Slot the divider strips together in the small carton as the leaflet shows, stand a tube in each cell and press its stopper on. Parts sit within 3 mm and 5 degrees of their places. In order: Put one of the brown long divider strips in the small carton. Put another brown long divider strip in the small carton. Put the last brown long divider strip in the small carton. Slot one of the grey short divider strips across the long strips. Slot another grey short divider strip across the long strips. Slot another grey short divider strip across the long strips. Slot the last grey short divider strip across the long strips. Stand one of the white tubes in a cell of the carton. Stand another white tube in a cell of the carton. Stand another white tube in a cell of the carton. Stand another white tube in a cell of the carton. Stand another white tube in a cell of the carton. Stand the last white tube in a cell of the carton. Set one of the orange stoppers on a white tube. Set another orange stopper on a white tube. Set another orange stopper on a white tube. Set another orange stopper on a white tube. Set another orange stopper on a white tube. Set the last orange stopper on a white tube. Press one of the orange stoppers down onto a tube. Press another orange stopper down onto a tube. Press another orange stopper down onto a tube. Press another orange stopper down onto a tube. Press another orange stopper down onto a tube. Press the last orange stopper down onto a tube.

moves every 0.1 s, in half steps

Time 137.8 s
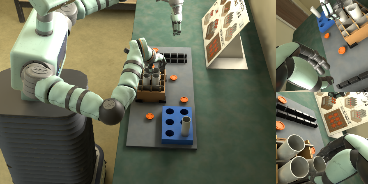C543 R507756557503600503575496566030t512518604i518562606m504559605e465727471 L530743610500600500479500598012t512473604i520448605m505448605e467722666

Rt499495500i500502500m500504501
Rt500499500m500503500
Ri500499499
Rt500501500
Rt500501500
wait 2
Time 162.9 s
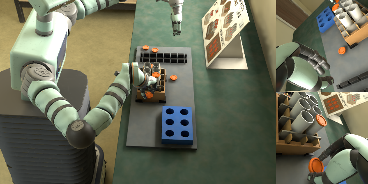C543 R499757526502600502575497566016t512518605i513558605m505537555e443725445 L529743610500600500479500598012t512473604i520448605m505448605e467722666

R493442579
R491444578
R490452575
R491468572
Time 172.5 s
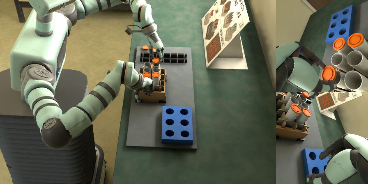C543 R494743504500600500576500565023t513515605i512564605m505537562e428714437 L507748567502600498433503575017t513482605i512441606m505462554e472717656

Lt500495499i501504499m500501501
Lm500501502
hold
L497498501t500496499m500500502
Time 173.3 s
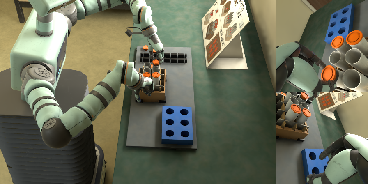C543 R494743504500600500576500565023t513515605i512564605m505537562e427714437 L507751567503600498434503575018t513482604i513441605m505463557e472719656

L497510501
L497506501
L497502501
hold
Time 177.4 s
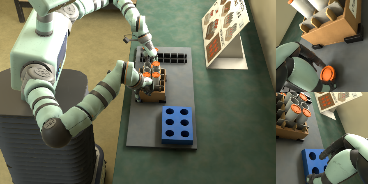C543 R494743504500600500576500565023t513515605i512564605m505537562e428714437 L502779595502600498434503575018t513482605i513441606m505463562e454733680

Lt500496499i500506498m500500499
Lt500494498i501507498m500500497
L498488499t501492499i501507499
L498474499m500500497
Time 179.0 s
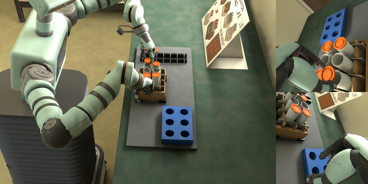C543 R494743504500600500576500565023t513515605i512564605m505537562e428714437 L498749567502600498433502575017t513481605i513441606m505463554e471716658

hold
hold
hold
L496500500502500501500
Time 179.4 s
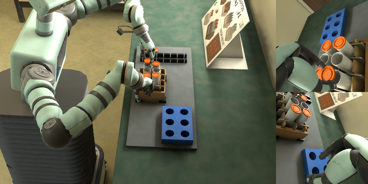C543 R494743504500600500576500565023t513515605i512564605m505537562e427714437 L498749567502600498433502575017t513481605i513441606m505463554e471716658

L495504502
L495508502502502501500
L497510501
L497508501
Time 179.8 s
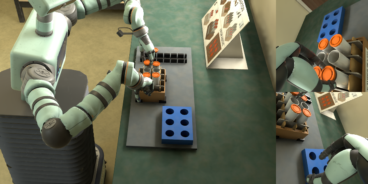C543 R494743504500600500576500565023t513515605i512564605m505537562e427714437 L498751567501600500434501575017t513481605i513441606m505463554e471717658

L497506501
L497504501
hold
hold
hold
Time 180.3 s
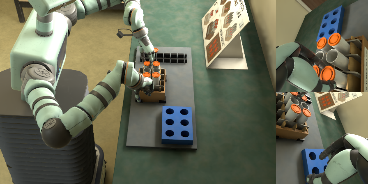C543 R494743504500600500576500565023t513515605i512564605m505537562e428714437 L498753567501600500434501575017t513481605i513441606m505463554e471718658

L497496501t500497499i500504499
L497494501t500501500i500501500
Li500499500
L499494502t500501500i500498500
L499482504t500502500i500497500
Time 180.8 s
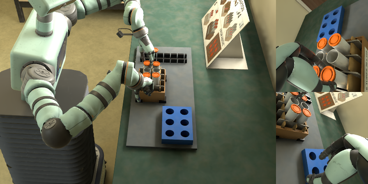C543 R494743504500600500576500565023t513515605i512564605m505537562e428714437 L498752567501600500434501575019t513483605i513440606m505463554e471718658

L498470510t500503500i500497500
L497478542499504497500i500497500m500500501
L495494580499506497500t500501500m500500504
L496510599500510500500m500500505
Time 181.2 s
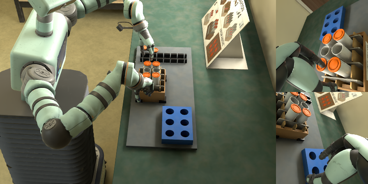C543 R494743504500600500576500565023t513515605i512564605m505537562e427714437 L497749576502600499436502577023t512486605i513437606m505463556e466716666

L498522604499514502500m500500505
L497530602499514502500m500500504
L497534600500512500500t500499500m500500503
L497534600500510500500
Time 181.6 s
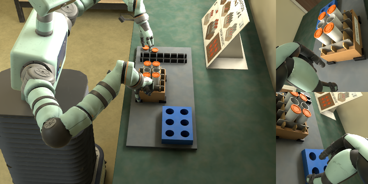C543 R494743505500600500576500565023t513515605i512564605m505537562e427714437 L497755599502600498444503583023t512486605i513436606m505463561e449719683

L496534599500510500500
L496536597502512501500
L497540595502514501500
L497544589500512500500
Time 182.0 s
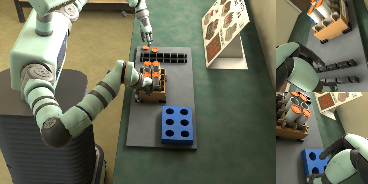C543 R494742505500600500576500565023t513515605i512564605m505537562e428714437 L497763618502600497451503587023t513485605i513436606m505463562e433717692

L496548580500508500500
L497542551
L496532520
L498516506
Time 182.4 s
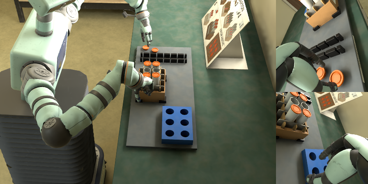C543 R494742505500600499576500565023t513515605i512564605m505537562e428714437 L497773632502600497455504589023t513485605i513436606m505463562e427717694

hold
hold
hold
hold
L498508499t500502500i500498500
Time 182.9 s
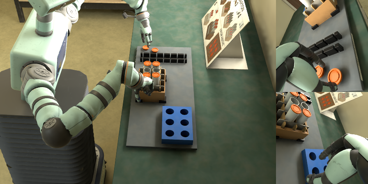C543 R494743505500600499576500565023t513515605i512564605m505537562e428714437 L497774632502600497455503589023t513485605i513436606m505463562e427717694

L496518499500502500500t500503500i500497500
L496520499
L496518499502500501500
L496510499502500501500
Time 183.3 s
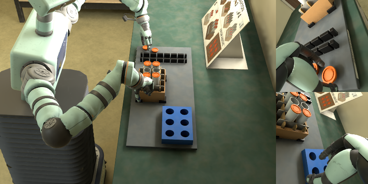C543 R494743505500600499576500565023t513515605i512564605m505537562e428714437 L496779632501600498455503590027t512487605i513434606m505463562e428720694

hold
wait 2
Lt500494500i500505500
hold
Li500506500
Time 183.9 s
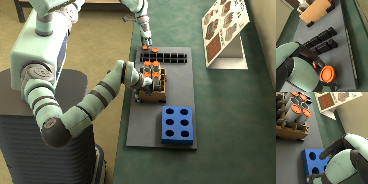C543 R494743505500600499576500565023t513515605i512564605m505537562e428714437 L496779632501600498456502590021t512484605i513437606m505463562e428720694

Lt500495500i500506500
Lt500496500i500506500
Lt500498499i500503499
Lt501494498i501506498m500500499
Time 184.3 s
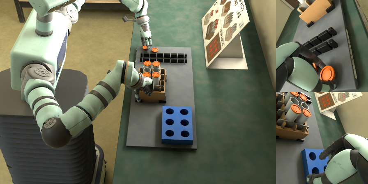C543 R494743505500600499576500565023t513515605i512564605m505537562e428714437 L496779632501600498456502590018t512482605i512440606m505463562e428720694

Lt501493498i501507498m500500497
L498488499
L498472499m500500497
L498450489500498500500m500500497
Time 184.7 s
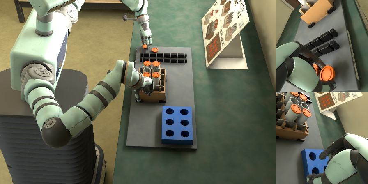C543 R494743505500600499576500565023t513515605i512564605m505537562e428714437 L496777632501600498456502590017t513481604i513441605m505463559e428719694

L499426470500494500500
L500422446500492500500
L499434420500492500500m500500498
L500448406498490499500
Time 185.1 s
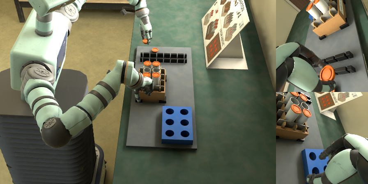C543 R494742505500600499576500565023t513515605i512564605m505537562e428714437 L496762620501600498451502587017t513481604i513441605m506463556e433717692

L501458399498490499500
L499464399498490499500
L497464398498490499500e581504446
L497464398498490499500e581494437
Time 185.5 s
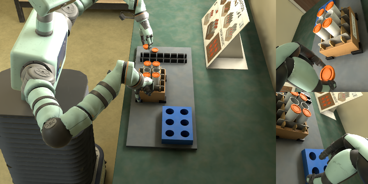C543 R494743505500600499576500565023t513515605i512564605m505537562e428714437 L497754598501600498444502583017t513481604i513441605m506463555e450719683

L499464399498490499500
L500464397498490499500
L500466397498492499500
L499472399498490499500
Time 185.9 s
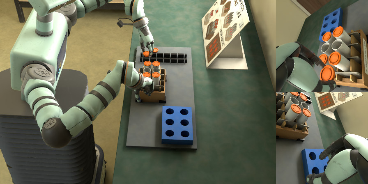C543 R494743504500600499576500565023t513515605i512564605m505537562e428714437 L497747574501600498439502579017t513481604i513441605m506463555e467716665

L498484400498490499500
L498500424498492499500
L498520463
L498524493498498499500
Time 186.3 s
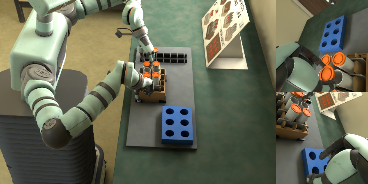C543 R494743504500600500576500565023t513515605i512564605m505537562e428714437 L497747558502600498434502575017t513481604i513441605m506463555e475714650

L499510504
hold
L497498501
hold
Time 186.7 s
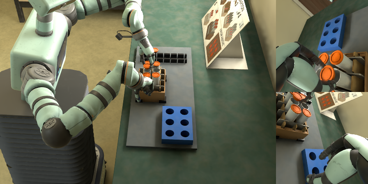C543 R494743504500600500576500565023t513515605i512564605m505537562e427714437 L497749558502600498434503575017t513481604i513441605m506463555e475715650

L497500501
L496502500502500501500
L494506500
L496510500
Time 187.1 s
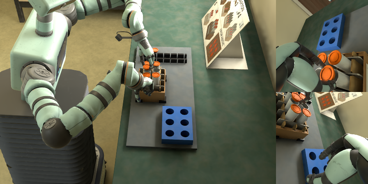C543 R494743504500600500576500565023t513515605i512564605m505537562e427714437 L497750558501600499434502575017t513481604i513441605m506463555e475716650

L499510502
L499508502
L497506501500498500500
hold
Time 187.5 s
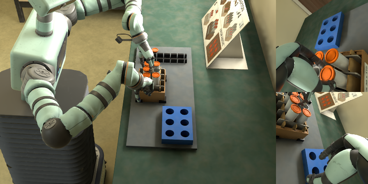C543 R494743504500600500576500565023t513515605i512564605m505537562e427714437 L497753558501600499433502575017t513481604i513441605m506463555e475717650

hold
hold
Lt500497500i500503500
L499494502t501500500i500501500
Lt500501500i500499500
